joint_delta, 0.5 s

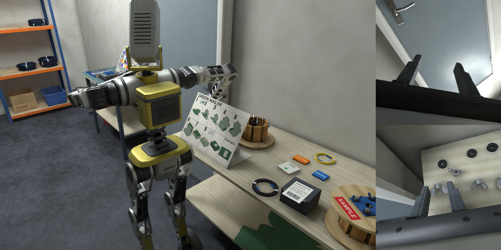R joints 17 87 -69 90 25 -57 -47, 256 -682 829, 6 -74 -67, -100 -7 -1, 33. L joints 72 10 -79 114 3 -42 34, 405 -205 1205, 50 -87 0, 71 41 57, 62. Torso joints 473. Base. Camera -1032 486 1620, 74 -49 -46, -56 -83 -2

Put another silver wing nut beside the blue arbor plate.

R504555507549533493544490 B500500500
